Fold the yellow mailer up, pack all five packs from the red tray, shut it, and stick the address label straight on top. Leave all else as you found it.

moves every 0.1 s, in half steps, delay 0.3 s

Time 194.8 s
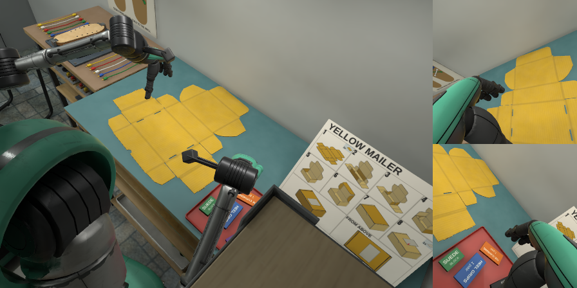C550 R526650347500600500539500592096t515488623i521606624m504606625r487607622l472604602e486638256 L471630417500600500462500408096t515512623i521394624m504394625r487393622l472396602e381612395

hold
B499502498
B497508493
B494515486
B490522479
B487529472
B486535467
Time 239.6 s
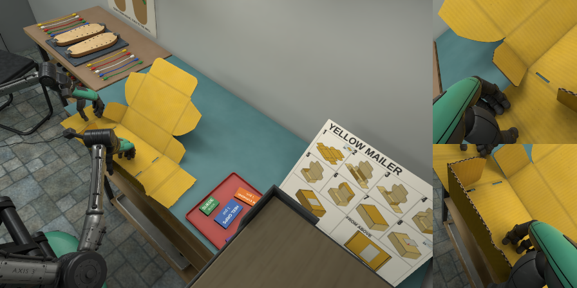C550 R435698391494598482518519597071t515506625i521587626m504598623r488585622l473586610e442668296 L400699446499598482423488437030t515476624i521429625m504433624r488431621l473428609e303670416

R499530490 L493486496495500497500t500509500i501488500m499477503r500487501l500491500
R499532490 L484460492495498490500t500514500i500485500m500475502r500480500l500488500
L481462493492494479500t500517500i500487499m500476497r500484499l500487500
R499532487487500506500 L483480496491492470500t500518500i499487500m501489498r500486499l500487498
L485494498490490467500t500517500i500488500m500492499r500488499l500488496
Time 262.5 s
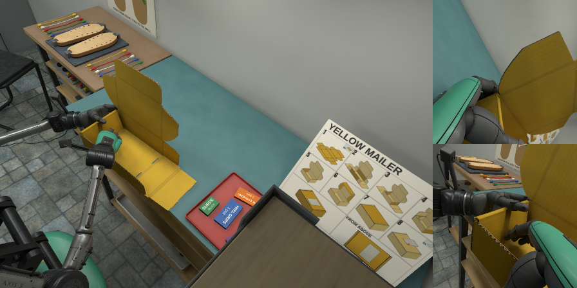C550 R418698405462589523515481597095t516492623i521598626m504606625r488606622l472604602e431677288 L427684432584475452448487416085t525503625i521403626m504402625r488401622l473394601e307688384

Lt490502500i500498500
R498502503 Lt490502500i500498500m500499500r500499500
R493502507i500498501 Lt490502500
R489502510 Li500499500
R486500510i501498501
R486502510 Lt491497500i500501500
Ri503501500 Lt491494500i500502500m500501500r500501500
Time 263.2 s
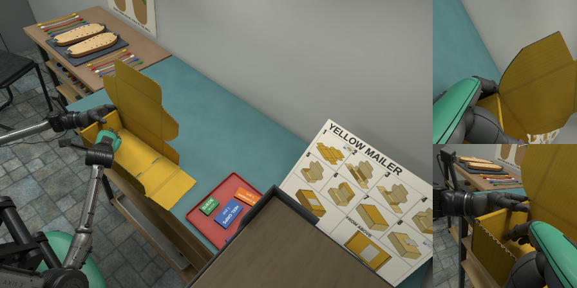C550 R417698406462589524515481597094t516492623i521597626m504606625r488606622l472604602e431677289 L427684432584476452448487416085t525503625i521403626m504402625r488401622l473394601e307688384

Ri503503499 Li500502500
R491504504i504504499 Lt490498500
Ri504505499 Lt490501500i500499500
Lt490502500
Ri505505500 Lt490502500i500498500m500499500r500499500
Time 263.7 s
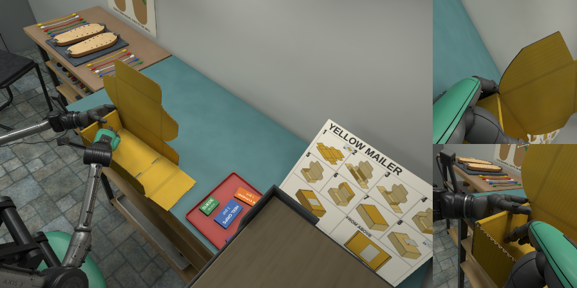C550 R416697407462589524516480597092t516492623i518593627m504606625r488606622l472604602e430678290 L427684432584476452448487416081t525499625i521405626m504403625r488402622l473394601e307688384

Ri506504500
Lt490501500
Ri507505499 L502514497
Lt490498500i500501500
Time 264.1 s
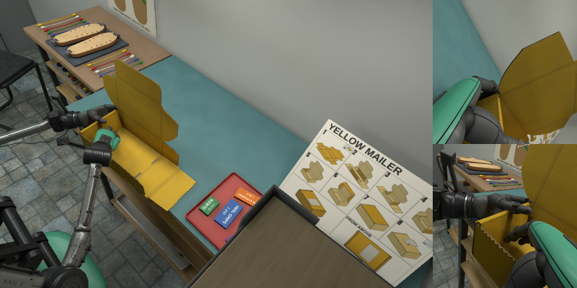C550 R416698407462589524516481597093t516492623i518594627m504606625r488606622l472604602e430678290 L427684432584476452448487416085t525503625i521403626m504402625r488401622l473394601e307688384

Ri507506499 Lt490496500i500502500m500501500
Ri507506499 Lt490495500r500501500
Lt490498500
Ri507506498 Lt490500500i500499500
Ri507507498 Lt490502500m500499500
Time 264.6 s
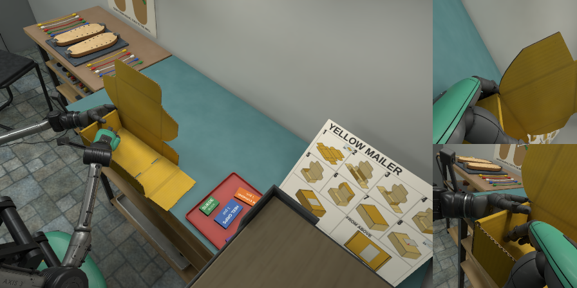C550 R416698407462589524517481597093t516492623i520594627m504606625r488606622l472604602e430678290 L427684432584476452448487416084t525502625i521404626m504402625r488401622l473394601e307687384

Li500498500r500499500
hold
Ri506505499 Lt490501500
Lt490500500
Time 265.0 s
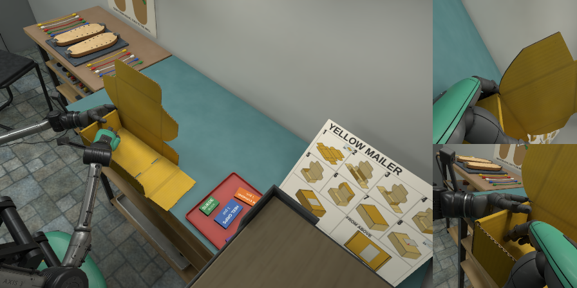C550 R416698407462590524517481597093t516492623i521595626m504606625r488606622l472604602e430678290 L427684432584476452448487416084t525502625i521403626m504403625r488402622l473394601e307687384

Ri506504500 Lt490499500i500501500
Ri506503500 Lt490496500i500502500m500501500
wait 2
Ri506503500 Lt490500500i500499500
Lt489501500m500499500
Lt489502500
Li500499500
Ri506504499
Ri506505499
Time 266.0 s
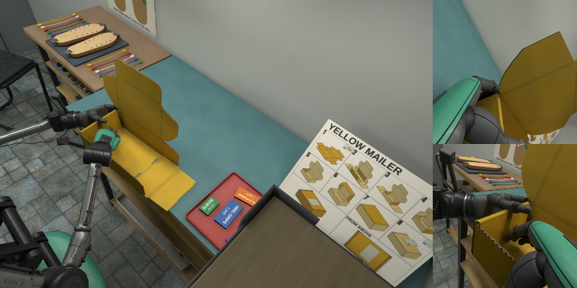C550 R416698407462590524517481597093t516492623i521594627m504606625r488606622l472604602e430678290 L427684432584476452448487416085t525503625i521403626m504402625r488401622l473395601e307687384

Lt490499500i500501500
Ri506506499 Lt490498500
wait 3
Ri506507498 Lt490501500i500499500
hold
Rt499500500
hold
Lt490498500i500501500
hold
Ri506506499
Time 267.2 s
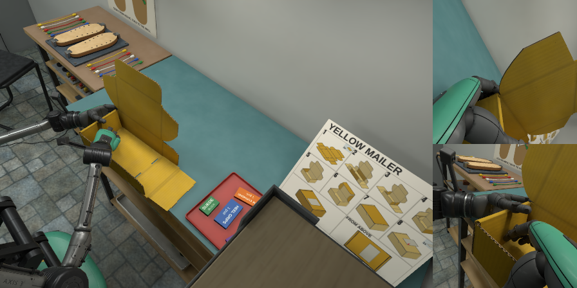C550 R416698407462590524517481597093t516492623i521595626m504606625r488606622l472604602e430678290 L427684432584476452448487416086t526504625i521402626m504402625r488401622l473395601e307687384

Ri506505499
Lt489500500
Lt489501500i500499500
Ri505504499
Ri505504500
Ri505503500
Lt490498500i500501500
Rt500500501 Lt490497500m500501500
hold
Lt490499500
hold
Lt489501500i500499500m500499500
hold
Lt489501500
hold
Rt501500499
Lt490497500i500501500
Lm500501500
Rt499501500i505504499 Lt490497500i500501500
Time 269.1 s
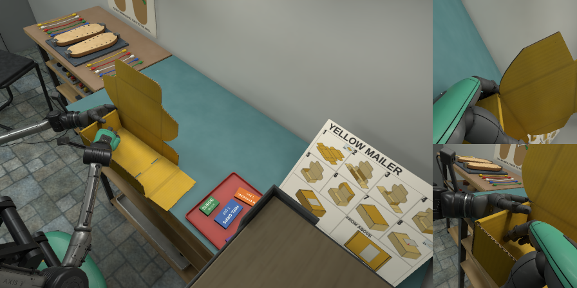C550 R416698407462589524517481597094t516492624i521595627m504606625r488606622l472604602e430678290 L427684432584476452448487416087t525504625i521402626m504402625r488401622l473395601e307687384

Rt499501501 Lt490499500
Lt489501500
Li500499500m500499500
Lt489501500
Ri505503500
Lt490500500
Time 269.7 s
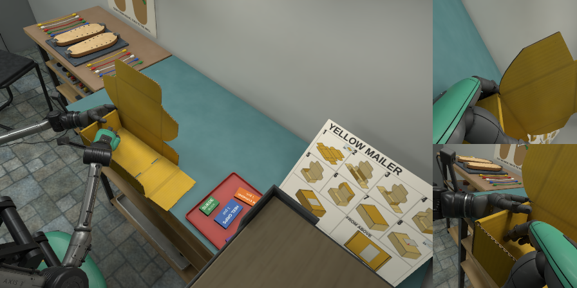C550 R416698407462590524517481597093t516492623i521595626m504606625r488606622l472604602e430678290 L427684432584476452448487416085t526503625i521403626m504403625r488401622l473395601e307687384

Lt490499500
Rt499500500i505503500 Lt490498500
Li500501500
Rt499499499
Ri505504499 Lt489500500
Lt489501500i500499500
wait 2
Rt501500500 Lt490499500
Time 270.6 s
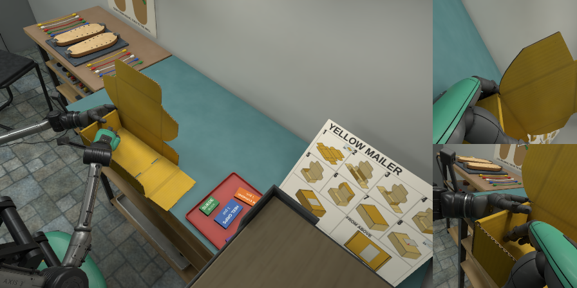C550 R416698407462589524517481597093t515492623i521594627m504606625r488606622l472604602e430678290 L427684432584476452448487416084t526502625i521404626m504402625r488401622l473395601e307687384

Lt490497500i500501500m500501500
R490498505 L502516497506498502500
R490494505 L500520496508498505500
R487492509 L500518496507498504500t489500500
R486492510 Lt488501500
R485492512i505506499 Li500499500m500499500
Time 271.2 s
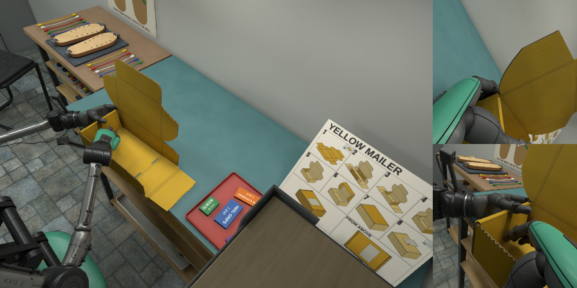C550 R416698407462590524517481597094t516492623i521594627m504606625r488606622l472604602e430678290 L427684432585478451448487415084t527502625i521403626m504403625r488401622l472395602e306687385

R484494514 Lt490504500i500498500l500505503
R485494512i505508499 Lt488504499
R502502501500500500500i506510498 L501500503500500500500t486503499l500502501
Ri506511498 Lt483501499l500504502
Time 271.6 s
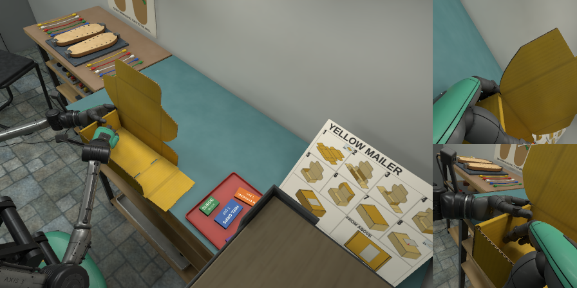C550 R415696408462590523517482597092t516492623i520591627m504606625r488606622l472604602e430678291 L426685432585481451449487415085t528503625i521403626m504402625r488401622l472395602e305687386

Rt499501500i505511498 Lt484500499l500504502
Ri503509498 Lt483499499
Ri502509498 Lt483498499l500503501
Ri502509498 Lt483498499
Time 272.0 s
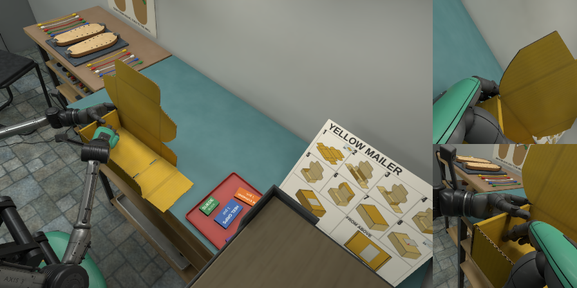C550 R415696408463590524518482597093t516492623i523593627m504606625r488606622l472604602e430678291 L426684433585481451448486415090t521507624i521401626m504402625r488401622l472400605e304686388

Ri501510498
L502512494t484497499
R498500503 Lt485496499
R491498506501496503500i501510497 L504520490502500497500t485495499
R484496511501492503500t499500500 L505526489503500495500t485494499
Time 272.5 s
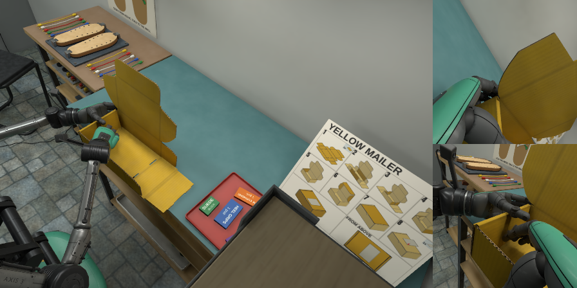C550 R415696408463590524517482597094t516492623i522595627m504606625r488606622l472604602e430678291 L426683433585481452449486415091t516508624i521401626m504402625r488401622l472401605e304686388

R484496511i503512496 L505528489503500495500
Ri505513496 Lt481494498l500501500
Ri505512497 L506524490t479494498
Lt478495498l499500500
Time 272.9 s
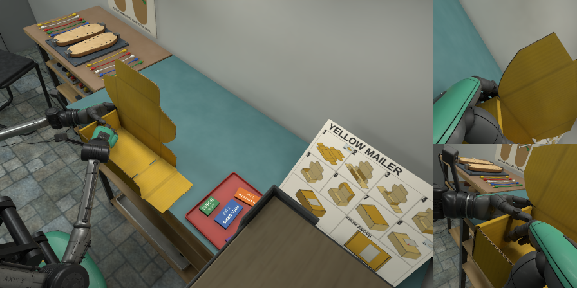C550 R414696408462590523516481597093t515492623i517595626m504606625r488606622l472604602e430678292 L426684433585481452449487415090t520506624i521401626m504402625r488401622l473402605e305686387

Ri506511498 Ll498500500
Ri507510498 Lt478497498
Ri507509498 Ll497500500
Ri508508499
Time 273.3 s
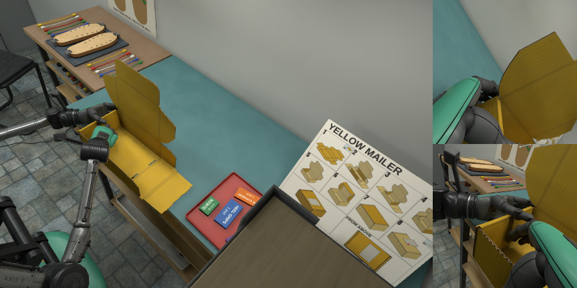C550 R414696408462590523516482597094t515492622i516595625m504606625r488606622l472604602e430678292 L426684433585481451449487415087t520504624i521401626m504402625r488401622l474402605e305686387

Lt478497498
Ri509507499
Rt501500500i510506499 Ll497500500
hold
Ri510505500
Ri511505500
Rt499500500i511504500 Ll498499499
Ri512504499
Ri512504499
hold
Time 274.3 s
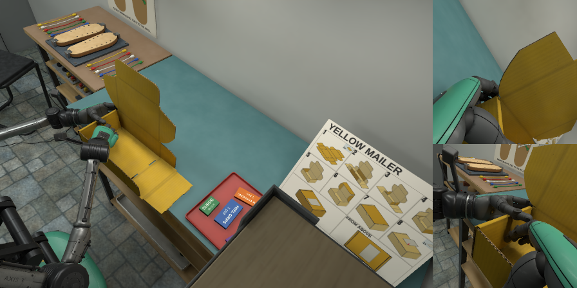C550 R415696409463590524517482597094t517492622i519594626m504606625r488606622l472604602e430678292 L426684433585481451449487415089t520506624i521401626m504402625r488401622l472402605e305686388

Ri511504500
Rt498501500 Lt478496499l498499499
Ll498499499
Ll497498498
hold
Ri511505499 Lt478491499l497498498
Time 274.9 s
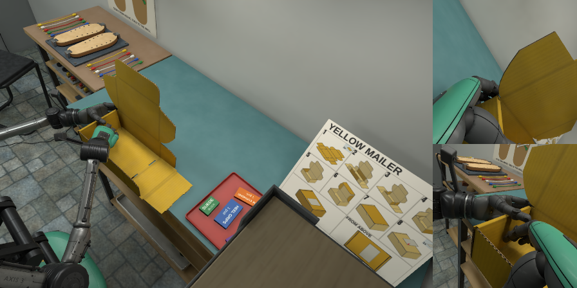C550 R415696409463590524518481597093t516492622i520593627m504606625r488606622l472604602e430678292 L426684433585481451449487415091t520508624i521401626m504402625r488401622l472401605e304686388

Lt478490499
Ri511506498
Lt478492498
hold
Ri511506499
hold
Ll498499498
Ri510505499 Lt479495498
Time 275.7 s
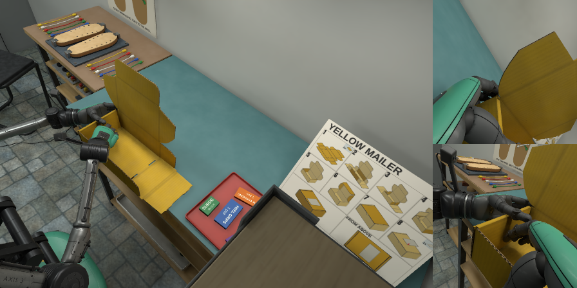C550 R415696409463590524517482597093t516492622i521593626m504606625r488606622l472604602e430678292 L426684433585481451449487415087t519504625i521401626m504402625r488401622l471400605e304686388

Ll499499498
Lt479496498l499499498
Ri509505499 Ll499499498
Ri509505500 Ll498498498
Ll498498498
Ri509504499 Ll498498498
Ri508505499 Ll498498498
Ri508506499 Ll498498498
Lt479496499l498498498
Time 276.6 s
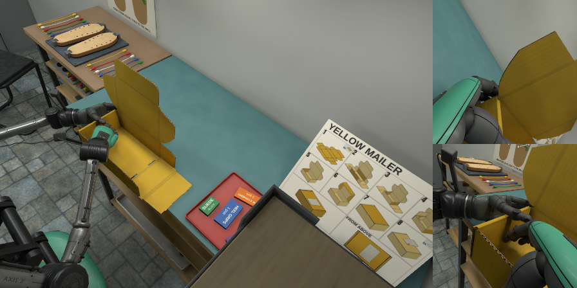C550 R415696409463590524517481597092t516492622i521592627m504606625r488606622l472604602e430678292 L426684433585481451449486415088t519505624i521401626m504402625r488401622l472400604e304686388

Ll498498498
Ll498498498
Ri508507498 Ll498498498
Lt478492499l498498498
Ri508508498 Lt478491499l498499498
Lt478490499l498499498
Ri508507499 Lt478490498l498499498
Ll498499498
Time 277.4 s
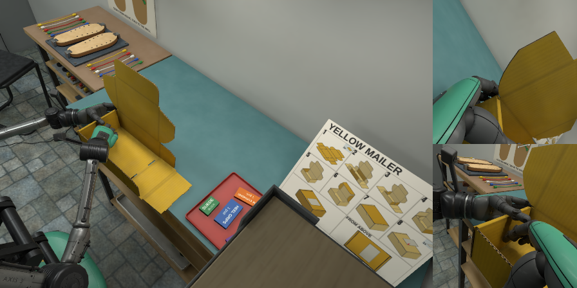C550 R414696409463590524517481597093t516492622i521593626m504606625r488606622l472604602e430678292 L426684433585481451448487415092t520508624i521401626m504402625r488401622l472399604e304686388

Ri507506499 Ll498499498
Ll498499498
Ll498499498
Lt479495498l498499498
Ll498499498
Ri507505500 Lt479496499l498499498
R490500508502494504500 Ll498499498
R487502509506494509500 Lt479496499l498499498
R486504510510492514500 Ll498499498
R486506510511492516500 Ll498499498
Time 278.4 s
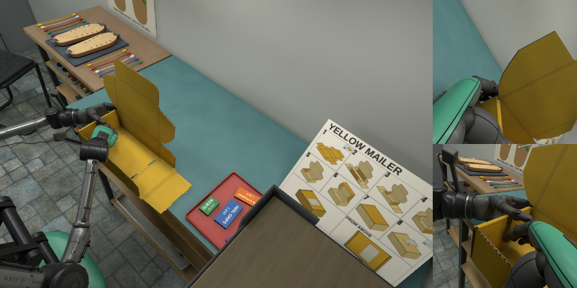C550 R414696409463590524517481597093t516492622i521593626m504606625r488606622l472604602e430678292 L426684433585481451449486415088t519504624i521401626m504402625r488401622l472400604e304686388

R487506509507492514500t499500500i508509498 Ll498499498
R487506509505492508500i509510498 Lt479491498l498499498
Ri510511498 Ll498499498
Ri510512498 Ll498499498
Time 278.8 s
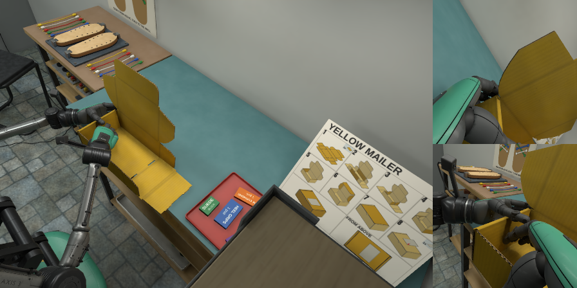C550 R414695409457585529518477595091t516492622i519590627m504606625r488606622l472604602e428679290 L426684433585481451449487415091t520508624i521401626m504402625r488401622l472399604e304686388

Lt479494498l498499498
Ri511512498 Ll498499498
Lt479496498l498499498
Rt498501500i511513497 Ll498499498
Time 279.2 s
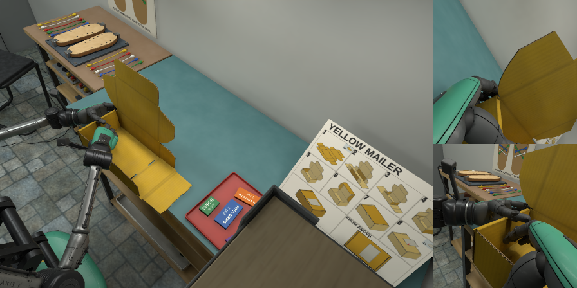C550 R414696409456584531519475595092t516492622i519590627m504606625r488606622l472604602e428679289 L426684433585481451449487415087t519503624i521401626m504402625r488401622l472399604e304686388

Ri511513497 Lt480497499l498499498
Ri512513497 Ll498499498
Rt497500500 Lt480497499l498499498
Lt479495498l498499498
Ri512512498 Ll498499498
Ll498499498
Ll498499498
Ll498499498
Ll499499498
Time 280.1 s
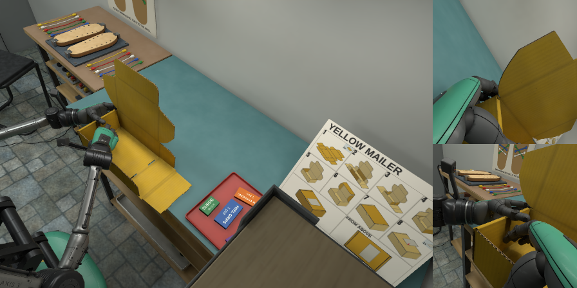C550 R414696409456584531519476595093t516491622i520591626m504606625r488606622l472604602e428679289 L426684433585481451448487415089t520505624i521401626m504402625r488401622l472399604e304686388

Ll499499498
Ll499499498
Lt480497499l498499498
Ri512513497 Ll498499498
Ll498499498
Ll498499498
Ll498499498
Lt479493499l498499498
Ll499499498
Lt479492498l499499498
Lt479492498l498499498
Rt499501500 Ll498499498
Ll498499498
Ll498499498
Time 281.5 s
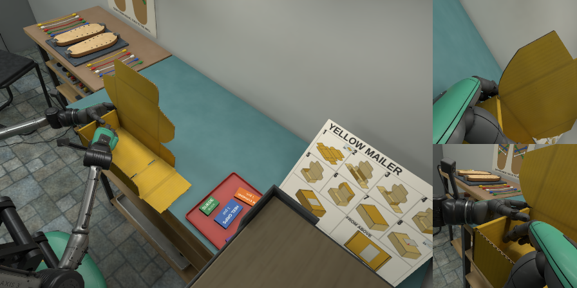C550 R414696409456584531519476595093t515491622i521592627m504606625r488606622l472604602e428679289 L426684433585481451448487415088t520505625i521401626m504402625r488401622l473399604e304686388

Ri511513497 Lt480497498l498499498
Ll498499498
Lt480498499l498499498
Ll498499498
Ri511513497 Lt480498499l498499498
Ll499499498
Ll499499498
Ll498499498
Lt479493499l498499498
Ll498499498
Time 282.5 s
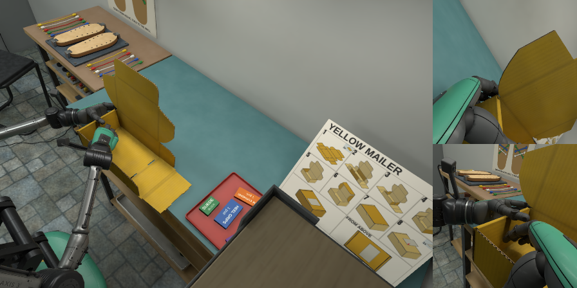C550 R414696409455584531519476595092t516492622i521592626m504606625r488606622l472604602e428679289 L426684433585481451448487415091t521508624i521401626m504402625r488401622l473399604e304686388

Ll498499498
Ri511512498 Lt479493498l498499498
Ll498500499
Ll498500499
Ll498499498
Rt498500501 Ll498499498
Ri511514496 Ll498499498
Lt480497499l498499498
Ri511514496 Ll498499498
Ll499499498
Rt499501500 Lt480496499l499499498
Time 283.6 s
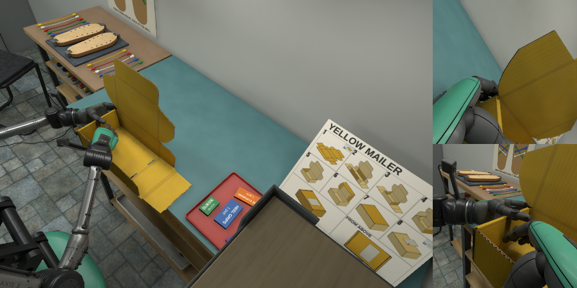C550 R413696409455584531519475595094t515491623i521592627m504606625r488606622l472604602e428679289 L426684433585481451448487415087t520504624i521401626m504402625r488401622l472399604e304686388

Ri510513497 L509524489l499499498
Lt480495498l498499498
Rt499501500i510512498 Ll498499498
Lt479494498l498499498
Lt480496498l498499498
Ri510512498 Ll498499498
Ll498499498
Ri510512497 Lt480498499l498499498
Ri510513497 Ll498499498
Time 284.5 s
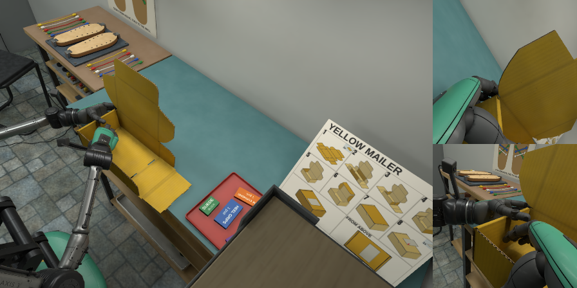C550 R413696409455584531519475595092t516492623i521592627m504606625r488606622l472604602e428679289 L426684433585481451448487415087t520504624i521401626m504402625r488401622l473399604e304686388

Ri510514496 Lt480498499l498499498
Ll498499498
Ri510514496 Ll498499498
Ri510514497 Ll498500499
Lt480494499l498500499
Ri510513497 Ll498500499
Rt498500500 Ll498500499
Lt480494498l498499499
Ri509512498 Ll498499498
Ll498499498
Ll498499498
Ll498499498
Ri509512497 Lt480498499l498499498
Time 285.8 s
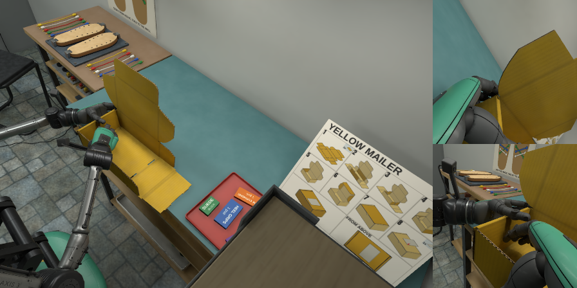C550 R413696409455584530519476595093t515492623i521593626m504606625r488606622l472604602e428679289 L426684433585481451448487415087t521504624i521401626m504402625r488401622l472399604e304686388

Rt499501500 Ll498499498
Lt480498499l498499498
Rt499500500 Ll498500499
Ll498500499
Ri509511498 Ll498500499
Ll498500499
Rt499501500 Ll498500498
Ri509510498 Lt480494499
Ll499500499
Ll500499500
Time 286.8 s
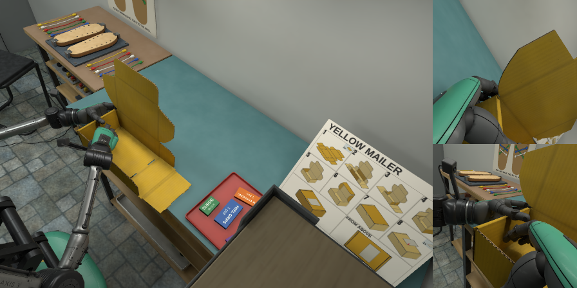C550 R413696409455584531519475595093t516492623i521593626m504606625r488606622l472604602e428679289 L426684433585481451448487415090t521507624i521401626m504402625r488401622l472399604e304686388

Rt498501500 Lt480496498l501502502
Ll502503502
Ri508509498
Ll501502502
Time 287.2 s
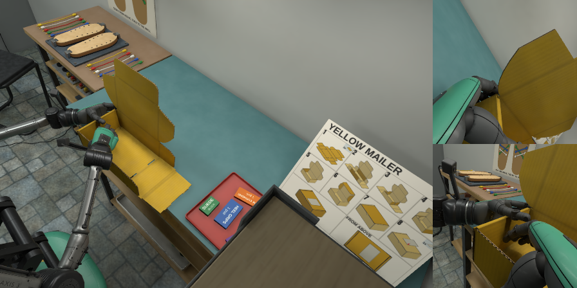C550 R413696409455584531519475595092t516493623i521592626m504606625r488606622l472604602e428679289 L426684433585481451448486416088t521505625i521401626m504402625r488401622l471399603e304686388

Ri508509499 Lt480498498l500501501
Ll500502501
Ri508508499 Ll500502501
Rt499500500 Lt480498499
Lt480499499l500502501
hold
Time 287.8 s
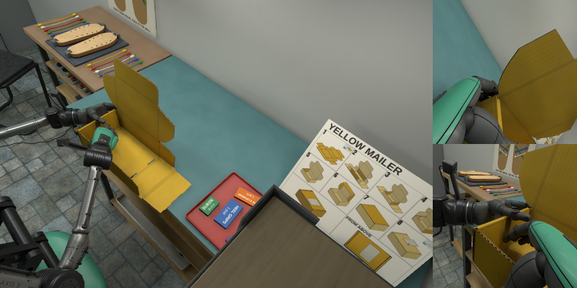C550 R413696409455584531519475595091t516493623i521592626m504606625r488606622l472604602e428679289 L426684433585481451448486416088t521504624i521401626m504402625r488401622l472400605e304686388

Ll500501501
Lt479495499
Ll500502501
Lt479493499
Ll500503501
Lt479493499
Lt479493499
Ll499503501
hold
Lt479493499
hold
Lt479492499
hold
Ri508509498
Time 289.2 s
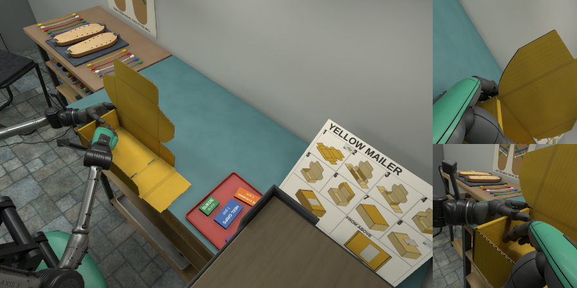C550 R413696409455584531519475595091t516493623i521592626m504606625r488606622l472604602e428679289 L426684434585482451449487415088t522505624i521401626m504402625r488401622l472401605e304686388

hold
Ll499502501
Ri507509499
Ri507508499 Lt479494499
hold
Ri507508499
hold
Lt478494499
hold
Lt478494499
hold
L510522488501498491500
R490502508 L510520488500498486500
R488502507 L510518488499498483500
R488500507i508509498 L510516488497498482500l500503501
L509516487497496482500
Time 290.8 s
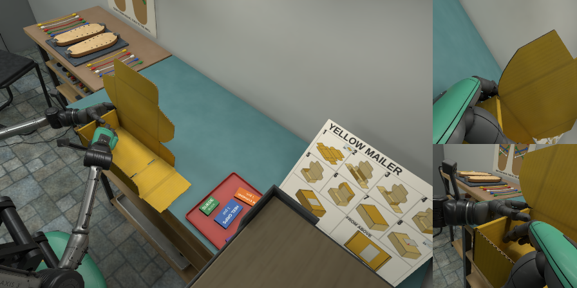C550 R413696409455584531519475595091t516493623i520592627m504606625r488606622l472604602e428679289 L426684433585481451449487415090t521506624i521401626m504402625r488401622l472401605e305687387

R488500507
hold
hold
Ri509508499 L510520488
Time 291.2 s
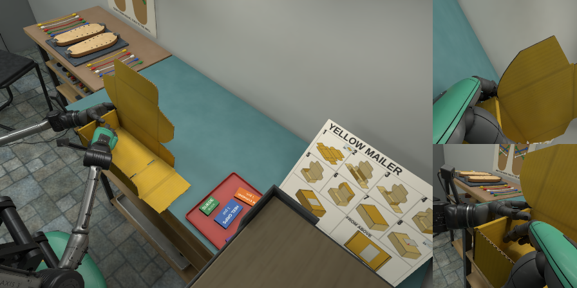C550 R413696409455584531519475595091t516493623i520592626m504606625r488606622l472604602e428679289 L426683434584473453449490415089t520506625i521401626m504402625r488401622l472400605e309688382

Ll499503501
Ll499503501
Ri509507499 Lt479494498
hold
Ll499503501
hold
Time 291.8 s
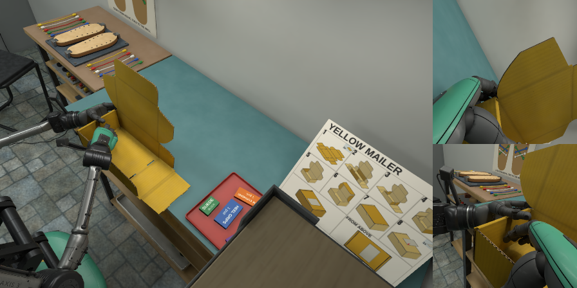C550 R413696409455584531519475595092t516493623i520592626m504606625r488606622l472604602e428679289 L426683434584472454449490414088t520505625i521401626m504402625r488401622l472401605e309688381

hold
Lt479497499
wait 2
Ri510507499 Ll499502500
hold
Ri510506499 Lt479492499
hold
Lt479492498l499502500
Ll499502500
Ll500501500
Ll500501500
Ll499500499
Ll499500499
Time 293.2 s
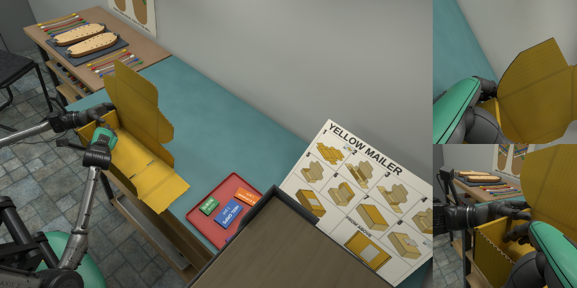C550 R413696409455584531519475595091t516493623i520592626m504606625r488606622l472604602e428679289 L426683434584472454449490414087t519504624i521401626m504402625r488401622l472402605e309688381

Lt480497499l499500499
Ll499500499
Ll499500499
R490500508 Lt480495498l498500499
Ri510505499 Ll498499499
L509522489502500494500
Ri510505500 Ll498499499
Rt498500500
Lt480498498l498499499
hold
